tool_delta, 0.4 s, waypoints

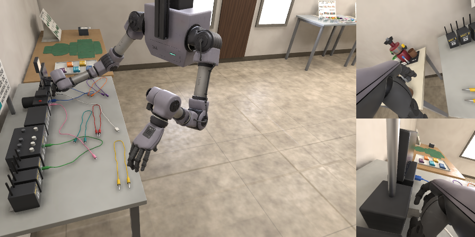R -773 854 1438, -36 93 -6, -13 2 99, 15, tips 15 25 108, 23 68 109, 5 44 74, -11 40 66, -27 38 59. L -86 635 656, 0 100 0, 65 0 76, 96, tips 15 12 123, 26 -106 124, 5 -106 125, -16 -106 122, -40 -102 103. Base. Camera 897, 4 57 82, 100 -6 0

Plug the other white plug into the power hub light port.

R494494448504499490501t500500500i500500500m500500499r500500500l500500500 L500500500t500500500i500500500m500500500l500500500 B500500500
